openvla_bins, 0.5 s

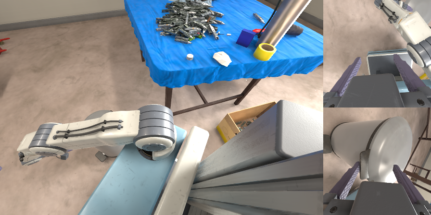R -467 188 784, 42 -9 90, 41 -87 -28, 80. L -420 178 285, 0 55 84, 46 -74 49, 80. Camera 1134, 0 -55 -84

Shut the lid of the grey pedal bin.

120 130 113 117 122 132 254 128 128 128 128 128 128 255
